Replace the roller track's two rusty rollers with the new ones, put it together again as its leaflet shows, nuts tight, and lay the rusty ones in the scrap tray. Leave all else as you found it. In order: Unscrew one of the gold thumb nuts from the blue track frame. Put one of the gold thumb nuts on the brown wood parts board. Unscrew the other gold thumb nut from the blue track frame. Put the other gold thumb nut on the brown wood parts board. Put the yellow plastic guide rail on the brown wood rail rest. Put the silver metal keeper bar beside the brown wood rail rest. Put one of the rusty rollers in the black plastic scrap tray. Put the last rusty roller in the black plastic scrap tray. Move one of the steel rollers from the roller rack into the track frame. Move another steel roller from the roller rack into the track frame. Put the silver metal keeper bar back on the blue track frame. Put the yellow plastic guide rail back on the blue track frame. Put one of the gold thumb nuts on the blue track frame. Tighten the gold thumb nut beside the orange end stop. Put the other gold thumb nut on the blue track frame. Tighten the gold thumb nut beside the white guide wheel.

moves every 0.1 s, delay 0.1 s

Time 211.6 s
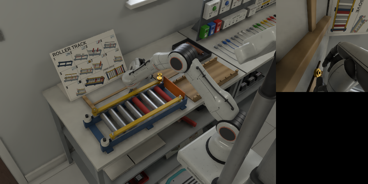C545 R517767572572547551442500581020t524537655i524596656m509562605r486557594l470555585e549661466

hold
hold
R502498500498500504500t500499499i500501500
R503498501495499508500
R505497502491498513500
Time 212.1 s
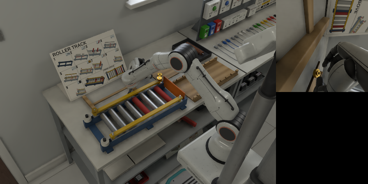C545 R517767572571549550442500582020t524537655i524596656m509562605r486557594l470555585e550660465

R505498503487498517500
R505497503486498519500
R505497502487498518500
R504498500491499513500
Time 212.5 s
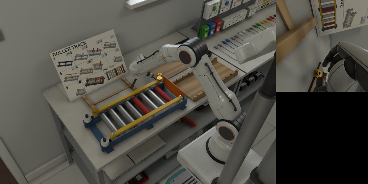C545 R517768573557571542440500580022t524536654i524597656m509562605r486557594l470555585e559652465

R502498500494499509500
R501499500
hold
hold
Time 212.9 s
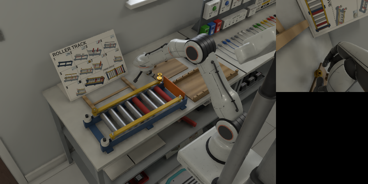C545 R518768573546581536438500579022t524536654i524597656m509562605r486557594l470555585e565648465

R504502502495501506500
R507506505491502511500
R508506506494501509500
R505506503498500504500
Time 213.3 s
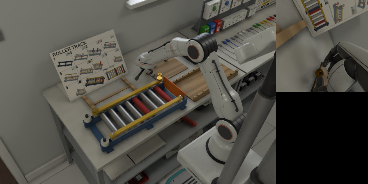C545 R519770574540587530440500580022t524536654i524597656m509562605r486557594l470555585e567648466

R503504501
R502502500
R501500500
hold
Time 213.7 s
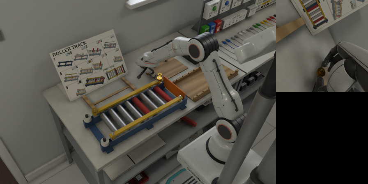C545 R520772575537589528440500580022t524536654i524597656m509562605r486557594l470555585e568648468

hold
hold
Rt500506500i500495500
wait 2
Ri501495500
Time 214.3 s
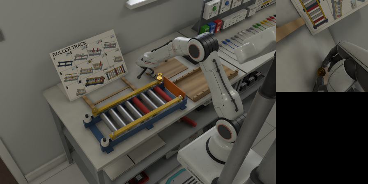C545 R520772575537589528440500580016t524541654i524593656m509562605r486557594l470555585e568648468

Ri501495500
Rt500501500i501495500
Rt500502500i499500500
Rt500500499i500499499
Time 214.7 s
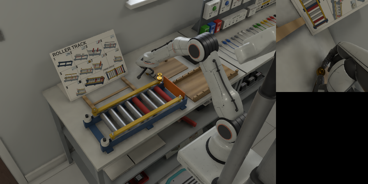C545 R520772575537589528440500580012t524542654i525589657m509562605r486557594l470555585e568648468

Rt500502499i500496498m500500496r500501496l501501497
Rr500500496l501501496
Rt500503500m500500495r500500496
Rt500504499i500496499m500500495r500500496l501501496
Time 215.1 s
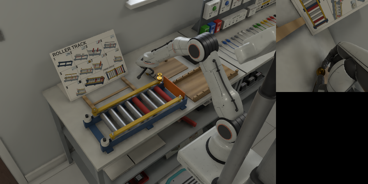C545 R520772575537589528440500580011t524542654i525588656m509562602r486557591l470556582e568648468

Rr500500496
Rm500500496r500501496l500501497
Rm500500496r500501496l500500497
R501498499
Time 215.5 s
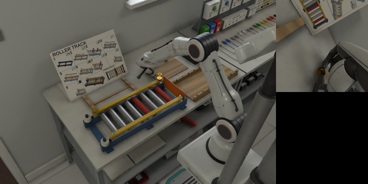C545 R520772575537589528440500580010t524543654i525587656m509562597r486557586l470557578e568648468

R501495499m500501497r499501497l500501497
R500492499
R500490499
R501490499m500501499r500502499
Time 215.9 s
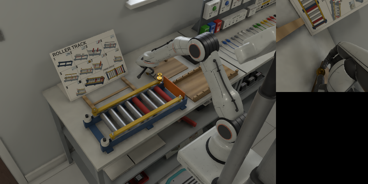C545 R520771574537589528440500580011t524543654i525587656m509563593r486558582l469558574e568648467

R501490499
R501491500
hold
hold
